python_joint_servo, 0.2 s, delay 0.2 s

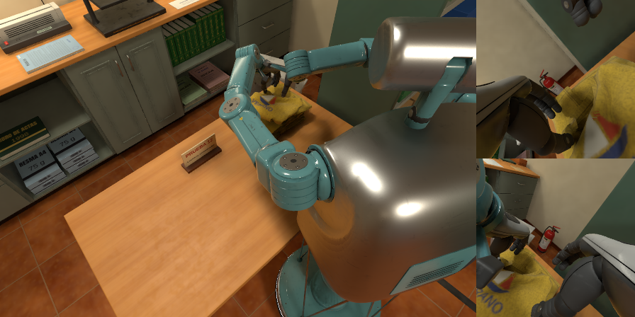R joints 100 -4 -91 82 53 -108 135, 540 42 213, 23 13 -96, 64 -77 5, 70, tips 15 4 124, 21 89 126, 4 90 125. L joints 81 11 -62 43 83 -61 -40, 668 68 121, 4 -1 -100, -48 88 -3, 38, tips 15 -21 124, 21 -74 126, 4 -73 126. Torso joints 286. Base. Camera -209 411 880, 59 -13 -80, -27 -96 -5
right.servo_j([1.749, -0.078, -1.589, 1.427, 0.932, -1.884, 2.357])
right.gripper.move(0.070)
right.move_thumb(0.015, 0.004, 0.124)
right.move_index(0.021, 0.089, 0.126)
right.move_middle(0.004, 0.090, 0.125)
left.servo_j([1.417, 0.193, -1.083, 0.755, 1.449, -1.066, -0.694])
left.gripper.move(0.038)
left.move_thumb(0.015, -0.021, 0.124)
left.move_index(0.021, -0.074, 0.126)
left.move_middle(0.004, -0.073, 0.126)
torso.move(0.286)
base.move(0.000, 0.000, 0.000)

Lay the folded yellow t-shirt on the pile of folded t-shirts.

right.move_thumb(0.014, 0.005, 0.124)
right.move_index(0.021, 0.088, 0.126)
right.move_middle(0.004, 0.089, 0.125)
left.servo_j([1.397, 0.162, -1.092, 0.690, 1.434, -1.054, -0.735])
left.move_thumb(0.015, -0.020, 0.124)
left.move_index(0.021, -0.074, 0.125)
